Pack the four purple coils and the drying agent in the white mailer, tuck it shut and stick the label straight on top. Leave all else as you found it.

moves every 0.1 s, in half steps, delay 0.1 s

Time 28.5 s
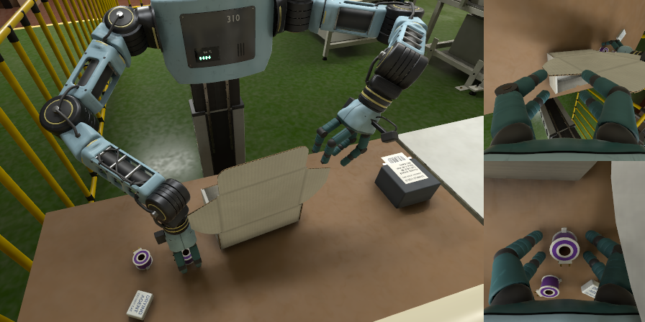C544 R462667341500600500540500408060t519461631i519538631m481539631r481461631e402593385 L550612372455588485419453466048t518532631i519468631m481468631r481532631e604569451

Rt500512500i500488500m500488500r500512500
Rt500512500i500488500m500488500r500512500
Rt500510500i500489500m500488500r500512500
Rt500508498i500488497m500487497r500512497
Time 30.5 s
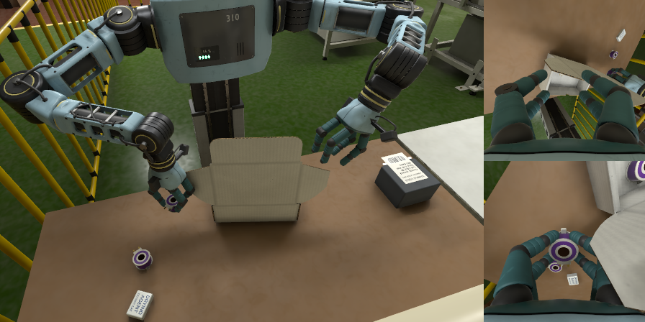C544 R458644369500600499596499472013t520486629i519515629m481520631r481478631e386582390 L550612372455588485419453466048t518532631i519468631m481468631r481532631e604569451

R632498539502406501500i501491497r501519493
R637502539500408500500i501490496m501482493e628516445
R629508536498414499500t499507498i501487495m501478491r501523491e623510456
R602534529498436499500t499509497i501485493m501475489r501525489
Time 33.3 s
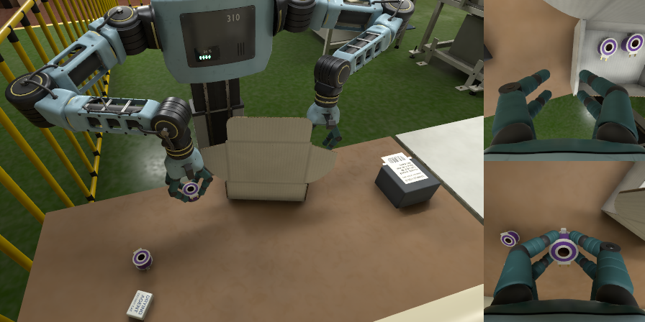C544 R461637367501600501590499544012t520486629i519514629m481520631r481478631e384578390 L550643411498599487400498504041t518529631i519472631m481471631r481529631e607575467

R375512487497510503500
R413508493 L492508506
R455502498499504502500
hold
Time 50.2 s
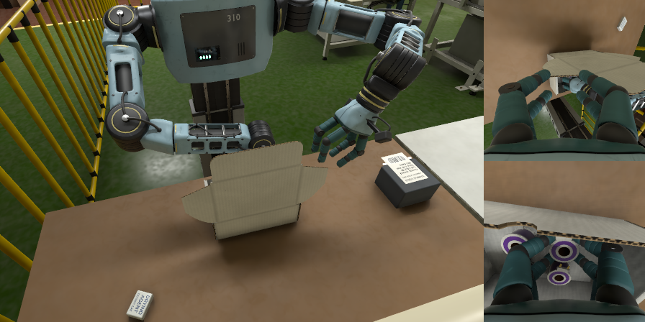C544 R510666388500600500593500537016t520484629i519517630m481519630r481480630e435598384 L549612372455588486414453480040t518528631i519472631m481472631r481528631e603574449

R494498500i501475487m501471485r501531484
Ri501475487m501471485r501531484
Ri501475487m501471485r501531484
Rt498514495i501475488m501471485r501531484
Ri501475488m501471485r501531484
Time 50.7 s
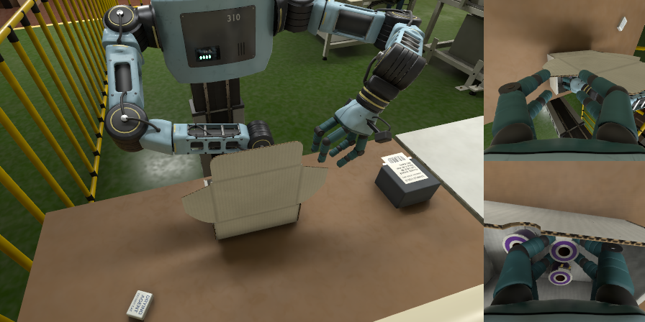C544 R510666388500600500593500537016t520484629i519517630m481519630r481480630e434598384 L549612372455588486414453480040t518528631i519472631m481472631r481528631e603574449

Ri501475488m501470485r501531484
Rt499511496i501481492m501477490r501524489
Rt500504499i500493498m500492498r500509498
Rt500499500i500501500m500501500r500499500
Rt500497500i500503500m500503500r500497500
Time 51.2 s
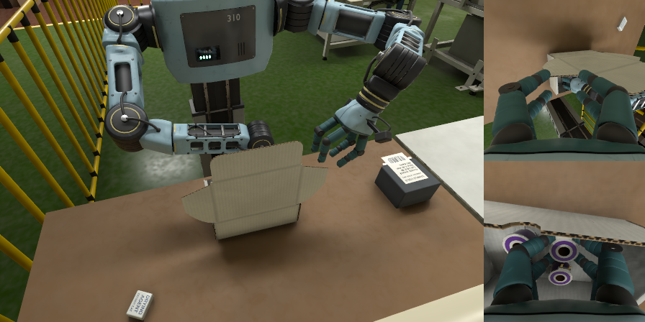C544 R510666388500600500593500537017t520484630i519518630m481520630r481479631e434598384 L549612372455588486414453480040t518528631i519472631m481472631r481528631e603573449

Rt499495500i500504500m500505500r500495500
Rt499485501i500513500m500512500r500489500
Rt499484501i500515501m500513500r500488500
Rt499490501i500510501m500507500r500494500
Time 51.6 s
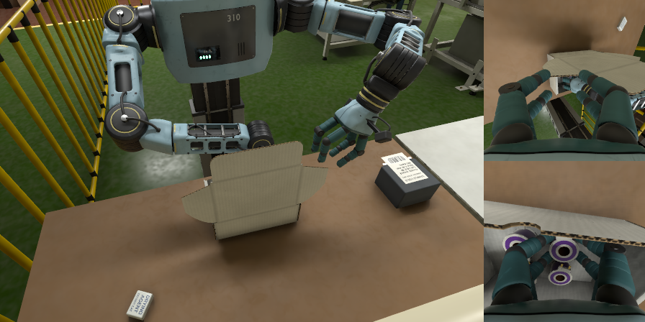C544 R510666388500600500593500537036t519473630i519526630m481529631r481471631e434598383 L549612372455588486414453480040t518528631i519472631m481472631r481528631e603574449

R498500501t500497500i500504500m500501500
Rt500501500r500501500
R498494501
R496468501e496482491
R494434500e492470483
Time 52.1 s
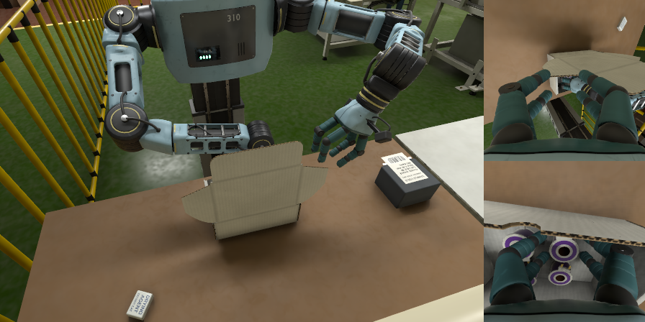C544 R510666388500600500593500537048t519468631i519532631m481532631r481467631e434597383 L549612372455588486414453480040t518528631i519472631m481472631r481528631e603573449

R485402496e483456477
R469390492500502500500
R436410485500508500500
R400442480500514500500
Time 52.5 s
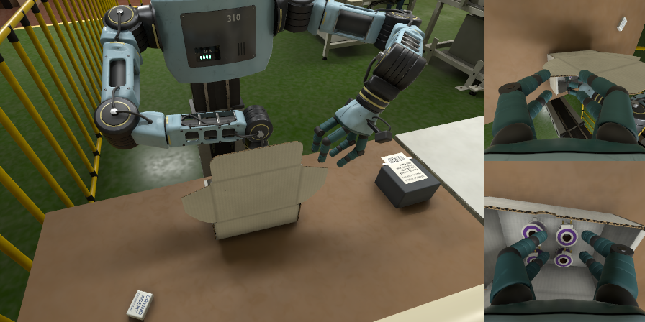C544 R507650387501600499593500537048t519468631i519532631m481532631r481468631e428590379 L549612372455588486414453480040t518528631i519472631m481472631r481528631e603574449

R371472472502518501500
R355488470501520502500
R347496469501522502500
R343500468501524502500
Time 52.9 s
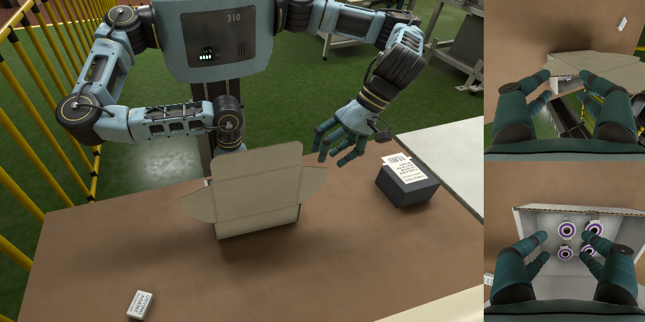C544 R486645382501600499596499527048t519468631i519532631m481532631r481468631e405587381 L549612372455588486414453480040t518528631i519472631m481472631r481528631e603574449

R344500463501524502500
R349502454501524502500
R369506434499522502500e406464556
R393512411499524502500e443470536
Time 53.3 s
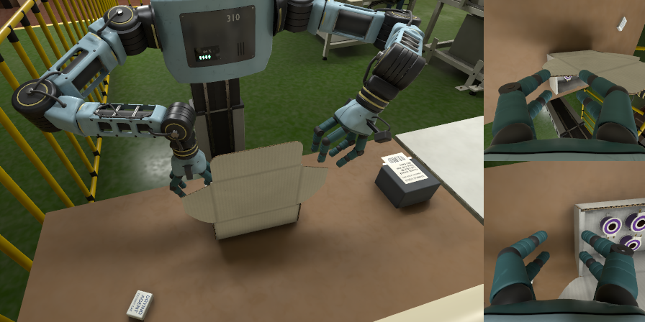C544 R461645375501600500599499513048t519468631i519532631m481532631r481468631e383582392 L549612372455588486414453480040t518528631i519472631m481472631r481528631e603574449

R423520384499524502500
R445524363499524502500
R461524351499522502500
R467522346498522501500
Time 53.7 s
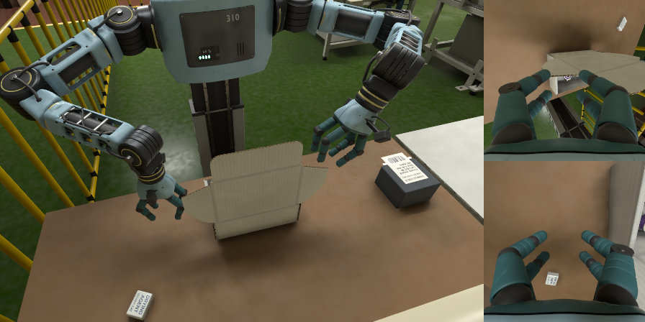C544 R448649355500600501600500500048t519468631i519532631m481532631r481468631e383581391 L549612372455588486414453480040t518528631i519472631m481472631r481528631e603574449

R468522347498522501500
R468522349496524501500
R470520349496524501500
R470516357496522501500
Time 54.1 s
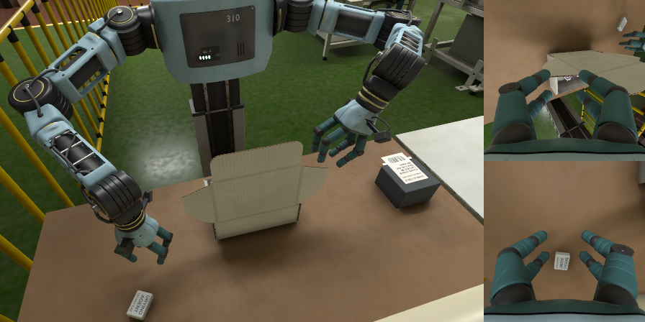C544 R442653328500600501599500486048t519468631i519532631m481532631r481468631e396584384 L549612372455588486414453480040t518528631i519472631m481472631r481528631e603574449

R479510401496516501500
R488504451
R498500485
hold
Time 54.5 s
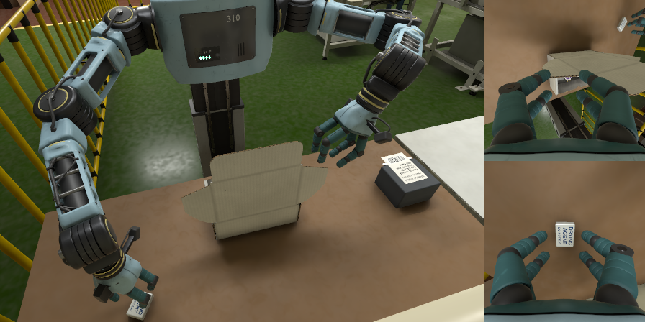C544 R439655312500600501597500478048t519468631i519532631m481532631r481468631e406584380 L549612371455588486414453480040t518528631i519472631m481472631r481528631e603574449

hold
hold
R501528504500498500500t500493500i500507500m500507500r500493500
R498556506500496500500
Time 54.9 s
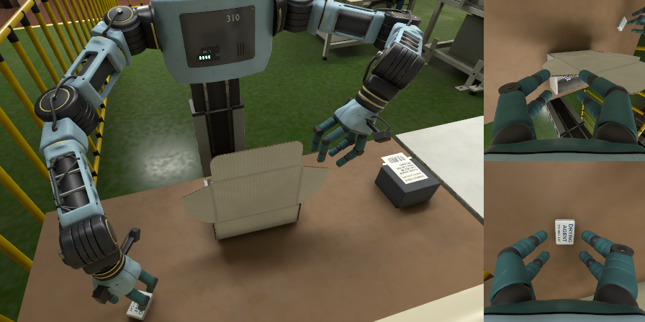C544 R439655311500600499597500478048t519468631i519532631m481532631r481468631e407585380 L549612372455588486414453480040t518528631i519472631m481472631r481528631e603574449

R498572506
R497570505
R497548503r500499500
hold
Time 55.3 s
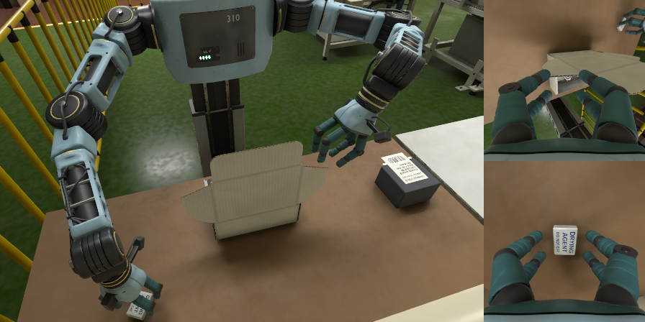C544 R439667312500600500598500479061t519461631i519539631m481539631r481461631e412590380 L549612372455588486414453480040t518528631i519472631m481472631r481528631e603574449

hold
hold
hold
R499498504
Rt500506500i500493500m500494500r500506500
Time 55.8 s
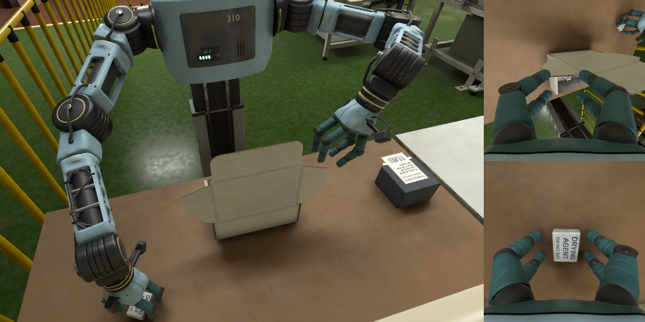C544 R439668312500600500598500479061t519461631i519539631m481539631r481461631e412590380 L549612372455588486414453480040t518528631i519472631m481472631r481528631e603574449

Rt500512500i500487500m500488500r500512500
Rt500512500m500488500r500512500
Rt500504500i500496500m500496500r500504500
Rt500509498i500486497m500486497r500514497
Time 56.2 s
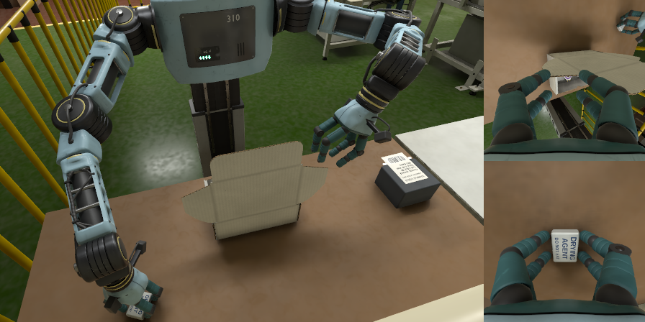C544 R439668312500600500598500479039t519472631i519528631m481528631r481472631e412590381 L549612372455588486414453480040t518528631i519472631m481472631r481528631e603574449

Rt500504500i500496500m500496500r500505500
R499492504t500502500m500497500r500504500
R500462506500498500500t500515496i500477493m500477493r500523492e485478496
R502430515500492500500t500527489i500460480m500460480r500540480
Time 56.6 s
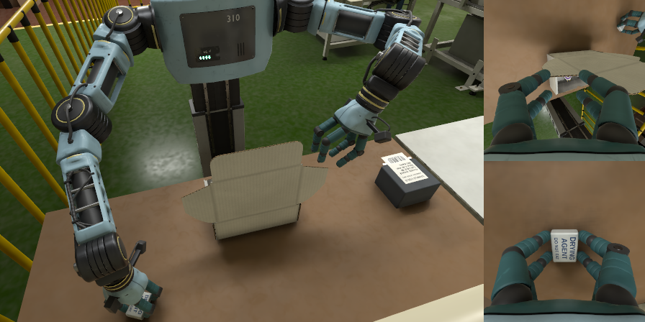C544 R439667312500600500598500479035t519475631i519526631m481526631r481475631e411589380 L549612372455588486414453480040t518528631i519472631m481472631r481528631e603574449

R513422551500470500500t500530486i500456475m500456475r500544475
R524430595500446500500t500527488i500459478m500459478r500540478
R534444629502428501500t500524490i500462481m500462481r500537481
R537452647502418499500t500522491i500464482m500464482r500535482
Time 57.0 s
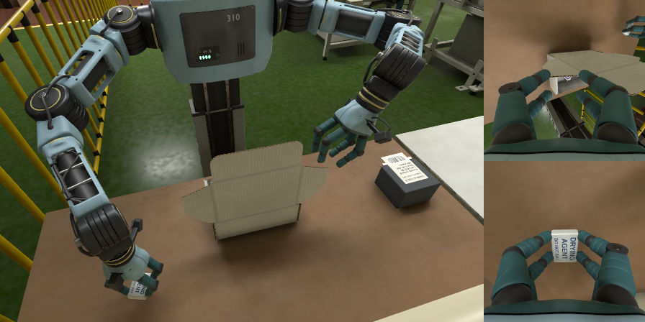C544 R442655324499600498600501504033t519476630i519525631m481525631r481476631e396584384 L549612372455588486414453480040t518528631i519472631m481472631r481528631e603573449

R540458653504414499500t500521492i500465484m500465484r500534484
R541460656504412499500i500466484m500466484r500533484e444478531
R546462655504412501500i500466485m500466485r500533485e461480523
R553464649504412501500e480488511
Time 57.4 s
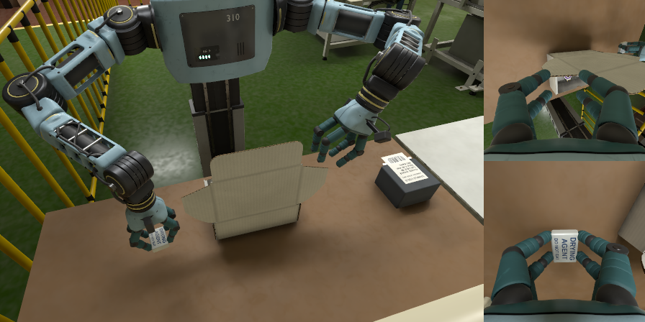C544 R449648350500600498585501552033t519476630i519525631m481525631r481476631e384580390 L549612372455588486414453480040t518528631i519472631m481472631r481528631e603574449

R573472629504412501500e508498492
R594478606504410499500t500520493i500467485m500467485r500532486e543506470
R620488578504410499500
R640494558502412501500
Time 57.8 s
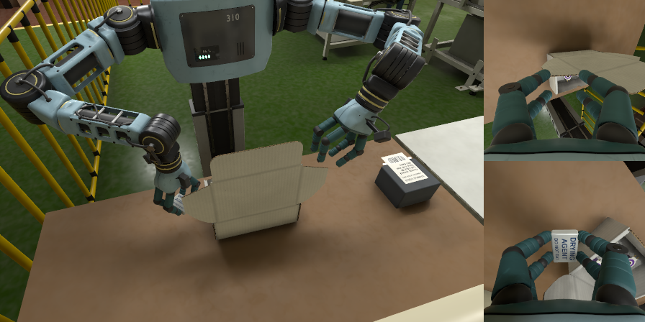C544 R463644369500600499548501588033t519476630i519525631m481525631r481476631e389581387 L549612372455588486414453480040t518528631i519472631m481472631r481528631e603573449

R652498545502412501500
R655498539501414498500
R651504538501418498500
R637516537501428498500
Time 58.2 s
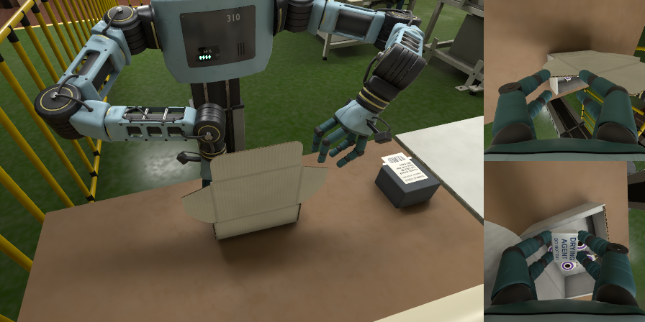C544 R489644375499600500499500600033t519476630i519525631m481525631r481476631e413584378 L549612372455588486414453480040t518528631i519472631m481472631r481528631e603573449

R604548530499450498500
R567576520499472498500e573528507
R532584511
R512570503
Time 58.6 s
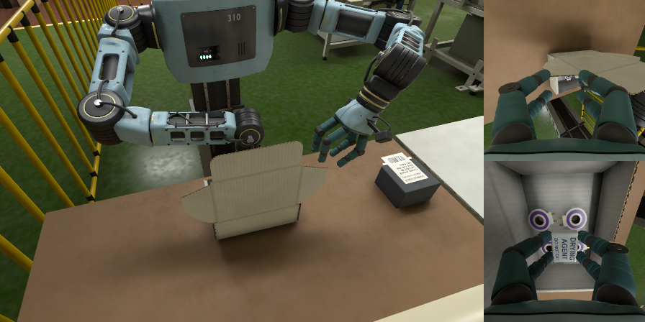C544 R503655379499600501476499597033t519476630i519525631m481525631r481476631e428588379 L549612372455588486414453480040t518528631i519472631m481472631r481528631e603573449

R502544501
R498522499
hold
hold
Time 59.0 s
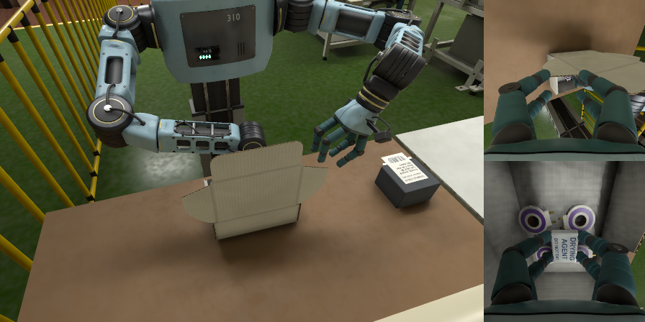C544 R504660379500600500476500597033t519476630i519525631m481525631r481476631e429590379 L549612372455588486414453480040t518528631i519472631m481472631r481528631e603573449

hold
Rt500515495i500474490m500474490r500524490
Rt500505499i500491498m500491498r500509498
Rt500499500i500501500m500501500r500499500
Rt500497500i500503500m500503500r500497500
Rt500496500i500505500m500505500r500496500
Rt500494500i500505500m500505500r500494500
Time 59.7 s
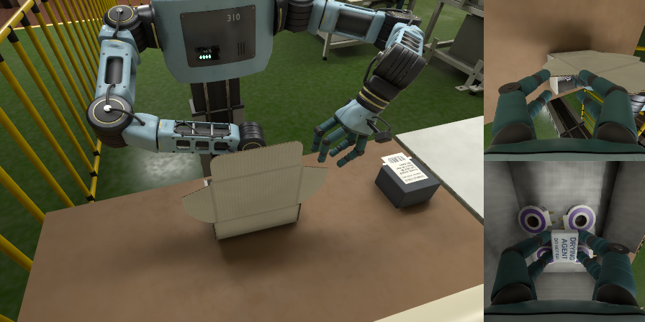C544 R504660379500600500476500597039t519473630i519528631m481528631r481473631e429591379 L549612372455588486414453480040t518528631i519472631m481472631r481528631e603573449

Rt500496501
Ri500502500m500502500r500497500
R498494501
R495468503
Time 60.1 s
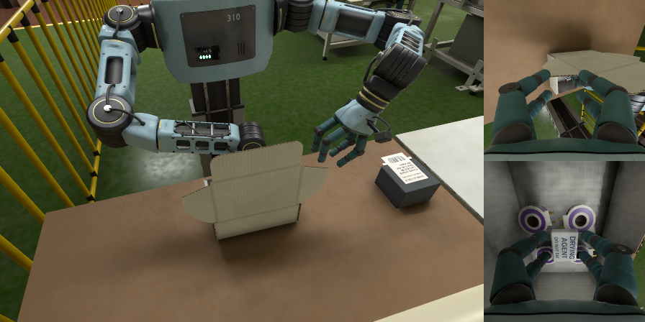C544 R504660379500600500476500597048t519468631i519532631m481532631r481468631e429590379 L549612372455588486414453480040t518528631i519472631m481472631r481528631e603573449

R489438503
R470408504503510497500
R446390502506526493500
R416386496512552487500
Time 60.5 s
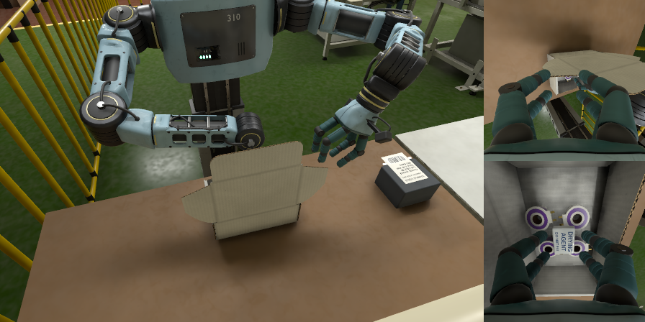C544 R501650379501600501479500598048t519468631i519532631m481532631r481468631e423586378 L549612372455588486414453480040t518528631i519472631m481472631r481528631e603573449

R394388493517574482500
R381392487522588479500
R376394484523596477500e341458553
R380396478525598478500
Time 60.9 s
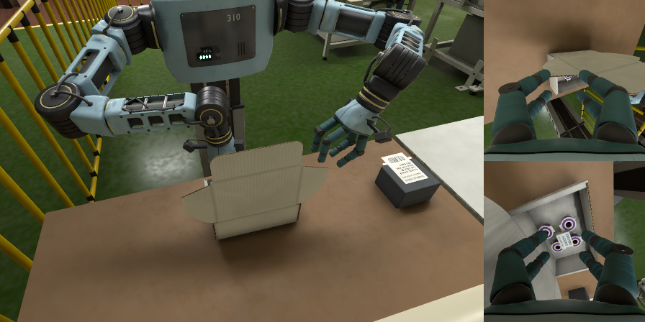C544 R485630378514599506521491597048t519468631i519532631m481532631r481468631e397580382 L549612372455588486414453480040t518528631i519472631m481472631r481528631e603573449

R388402470527598478500
R413418446530596479500
R441438420534596480500
R470464386539594479500
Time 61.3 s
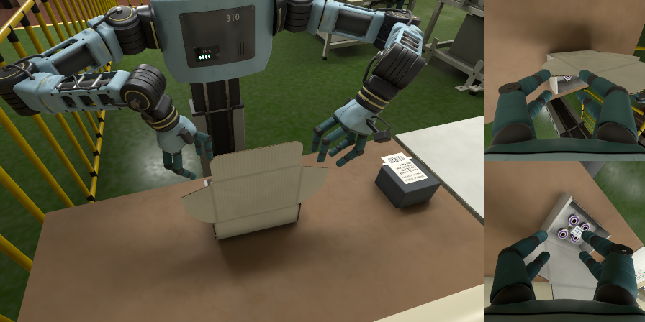C544 R468615371532594508567472568048t519468631i519532631m481532631r481468631e379574393 L549612372455588486414453480040t518528631i519472631m481472631r481528631e603574449

R493484370539588479500
R502496401529562485500
R502500447
hold
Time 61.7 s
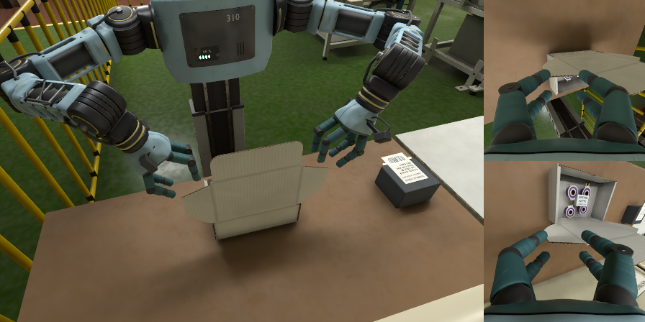C544 R467612352545589510585454525048t519468631i519532631m481532631r481468631e381575392 L549612371455588486414453480040t518528631i519472631m481472631r481528631e603573449

hold
hold
hold
hold
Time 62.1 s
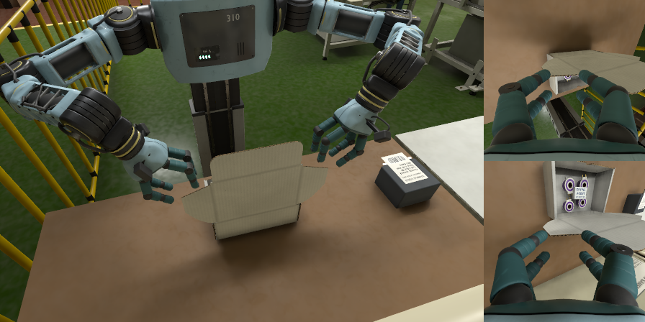C544 R466611351546588509585453522048t519468631i519532631m481532631r481468631e381575392 L549612372455588486414453480040t518528631i519472631m481472631r481528631e603573449

hold
R503500503
hold
hold
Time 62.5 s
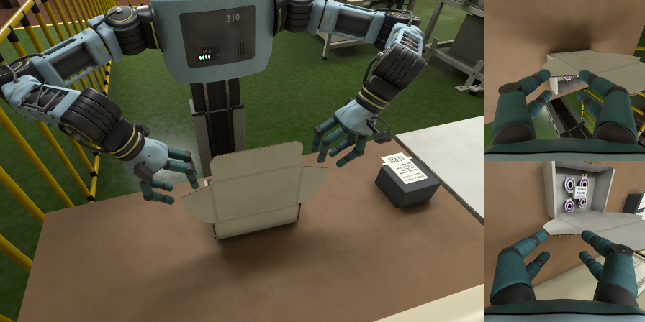C544 R467612351546588509585453523048t519468631i519532631m481532631r481468631e381575392 L549612372455588486414453480040t518528631i519472631m481472631r481528631e603573449

hold
hold
R511518507t500506500i500494500m500494500r500506500 L489518501498500499500t500495500i500506500m500506500r500495500
R520538511498500499500t500512500i500488500m500488500r500512500e505508497 L478538498496500499500t500489500i500512500m500512500r500489500
R527552514496500499500t500512500i500488500m500488500r500512500 L469554498t500489500i500512500m500512500r500489500
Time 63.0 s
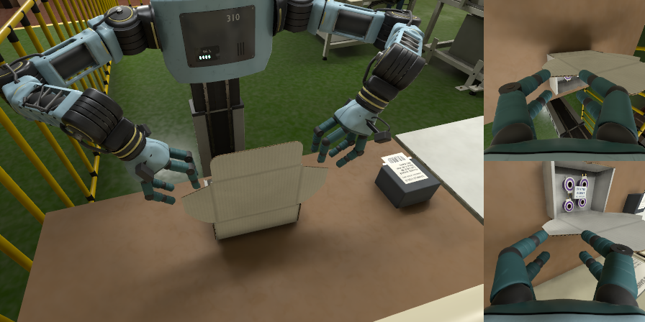C544 R468613352546588509585453523042t519471631i519530631m481530631r481470631e381576391 L548613372455588486414453480035t518526631i519475631m481475631r481525631e602574449

R527554514496504499500t500513500i500488500m500488500r500512500 L468558498498498501500t500489500i500512500m500512500r500489500
R522546512504520499500t500512500i500488500m500488500r500512500 L473548499503482503500t500497499i500504499m500505498r500496499
R516532510513538499500t500506500i500490500m500490500r500510500 L481536501511464505500t500487495i500520491m500521491r500481492
R510516511523558500500t500504500i500495500m500495500r500505500 L488518505518444509500t500496500i500504500m500504500r500496500
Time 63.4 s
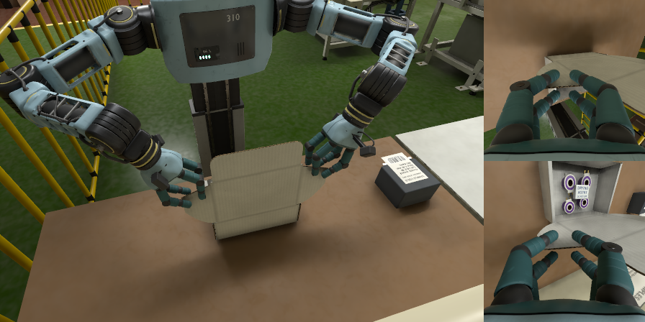C544 R472622353547588506587453517011t519487631i519515631m481515631r481485631e382578391 L543622371455588484416452475012t518514630i519487630m481487630r481514630e602578448

R504506509529572501500t500504499i500497499m500496499r500503499 L495508509524430511500t500499502
R500500515525580498500t500510496i500489495m500488495r500511495 L494502515522420512500t500503502i500496502m500497502r500503502
R501500519518582496500t499500500i500498500m500499500r500501500 L491500518516416510500t500489495i500517492m500518491r500482492
R502500525509584496500 L486500523508416508500t500478487i500531479m500532478r500468479
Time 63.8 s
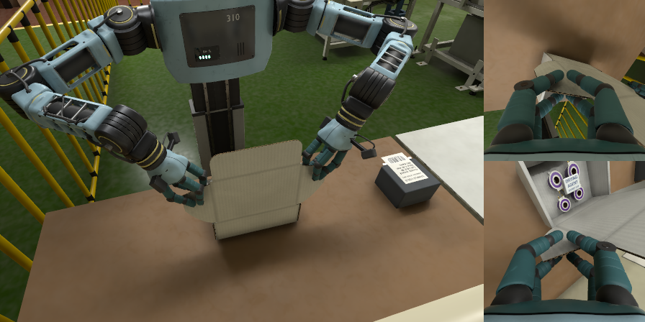C544 R473624354548588499585454474000t519494629i519508629m481507629r481492629e380578394 L542624372458588477437453438003t518511630i519492630m481492630r481510630e603577452

R504500530505584495500i500503502r500497502 L483500524502416507500t500481489i500528482m500528481r500472481
R508500531503586495500i500503502r500498502e490496508 L479500523498416506500t500486493i500521487m500523486r500477486
R511500530502586494500i500504502 L478500521498414506500t500488494i500518489m500519488r500480488
R514500526502586494500r500498501 L475500516498414506500t500489495i500516491m500517490r500482490e494506484
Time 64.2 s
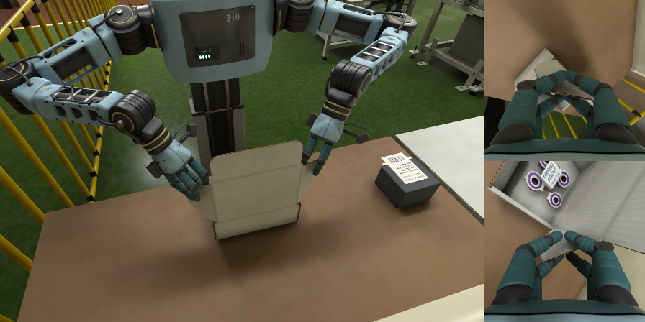C544 R474624359544587479561453436002t518490631i519508631m481510631r481491631e377577396 L539624375471587460475453415000t518507629i519497628m481496629r481506629e604577456

R516500525502586494500 L474500514498414506500t500491496i500514493m500515492r500484492
R519500522502586494500i500503501 L473500509498414506500i500512494m500514493r500486493
R522500520502586494500i500503501 L471502507498414506500t500503502i500493503m500494502r500504502
R524500517500586494500i500503501r500497500 L470502502499414504500i500491504r500505503
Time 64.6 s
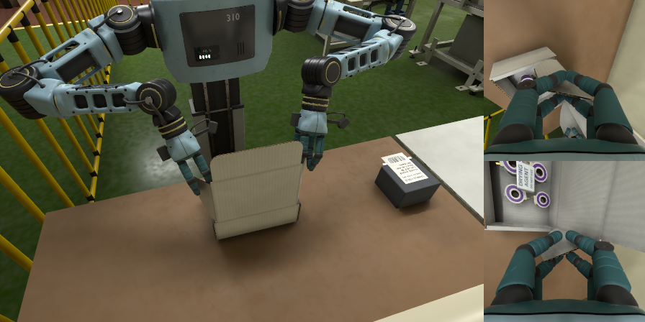C544 R477624362531586460522453415003t518490631i519510631m481510631r481491631e385581390 L535624377491586450520452415000t518508629i519497628m481495629r481506629e601580448

R526500513499580496500 L473502501499418504500i500491504r500506503
R520500510498564499500 L478502498500436500500i500492503m500498501
R514500508497538505500r500497501 L484502500500460494500r500506502
R507500506494500513500 L492502500502498484500i500495501
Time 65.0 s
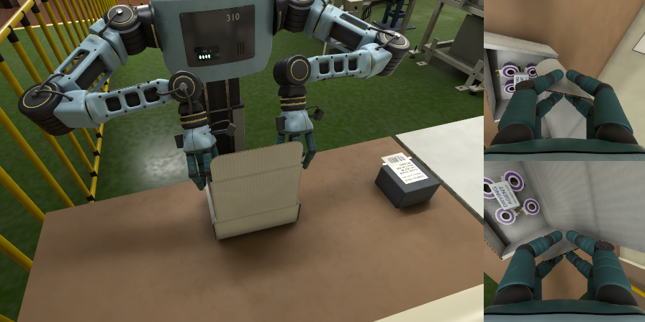C544 R480624364513586450483452414004t518490631i519510632m481510631r481490631e399587384 L531624376511586450555452431004t518510631i519490632m481490631r481508631e593585437

R499500504494466521500i500502500e498482493 L499500504504534476500
R493500502493434527500i500500499 L507500506508564471500e521470514
R487494503494420530500i500498499 L510494509508580471500i500499500r500499500
R482470514494430521500 L510470523506570479500i500500499r500497499
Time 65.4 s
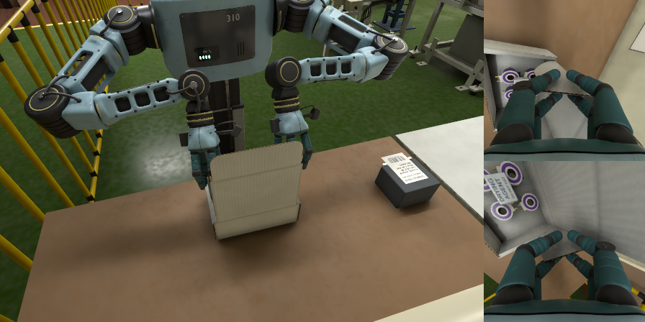C544 R480624364513585449508448415006t518490631i519512631m481510631r481488632e396583384 L531625377513585449533448421008t518510631i519486632m481490631r481513632e595581437

R479444525499454510500r500501500 L511446536505550491500i500501499
R478432529510480494500r500501500 L523444537508534510500i500502499
R480434522524502481500 L540460529515530531500i500502499
R484446506542524468500 L566486516525532554500i500502500
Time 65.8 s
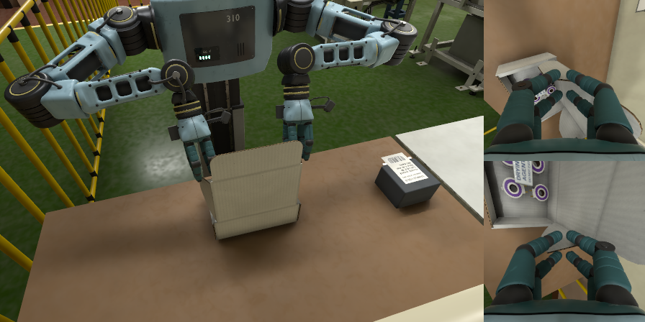C544 R477616367521587455532450419004t518490631i519510631m481510631r481489632e388578387 L534618382500587450506450413007t518510631i519487631m481490631r481510631e602575449

R490458491557540455500r500501499e452482533 L588506503532534575500i500502500
R492466483568552448500 L600518489535534588500i500502500
R491470479571556444500 L595524478535532594500
R489470478571558442500 L568528464534532598500
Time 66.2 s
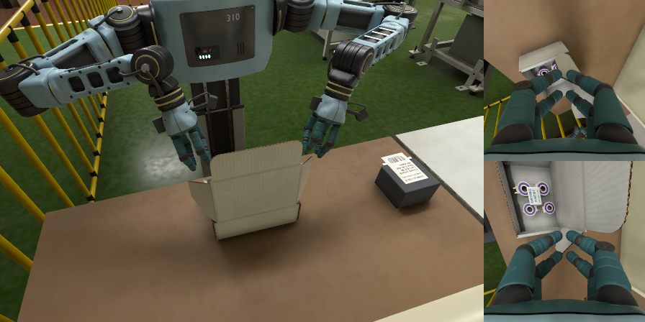C544 R475609367536590478502475403004t518490631i519510631m481510631r481490631e380575393 L547619383455585473503471404005t518510631i519489631m481490631r481510631e607574466

R487472478571556442500 L531532452531532599500
R487472478571556442500 L490540444530532599500
R489474478573556445500 L462542440529530593500
R490476477576554448500 L459532458520520565500
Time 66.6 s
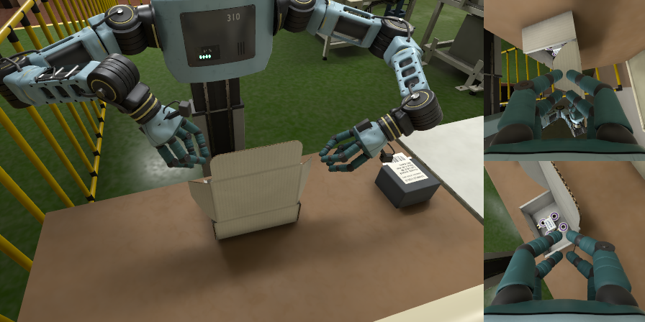C544 R474603363564577500466528410004t518490631i519510631m481510631r481490631e373575400 L551625374409542503493492401004t518510631i519490631m481490631r481510631e599587448

R492482475579550453500 L472516480
R497488474584542458500
R501492473589536462500
R506498469594530465500 L499500504500500500500
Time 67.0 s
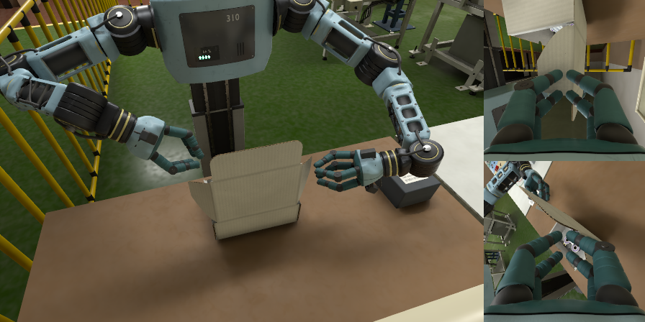C544 R473601359581558511459569440004t518490631i519510631m481510631r481490631e371577403 L547627371404528508490495401004t518510631i519490631m481490631r481510631e593592441

R506502469591526468500
R506502477564518478500
R503500490534510488500
hold
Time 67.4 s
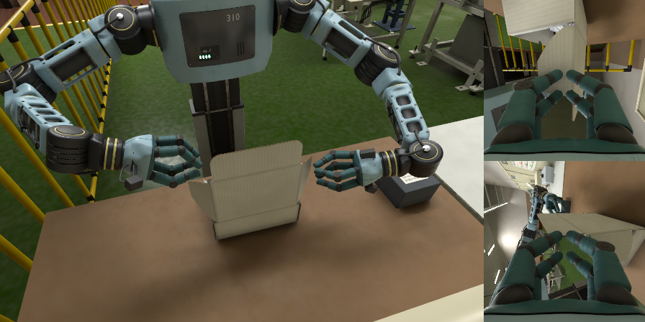C544 R474601354591536521467593485004t518490631i519510631m481510631r481490631e374582401 L547627371404528508490495401004t518510631i519490631m481490631r481510631e593592441

hold
hold
R499500502
hold
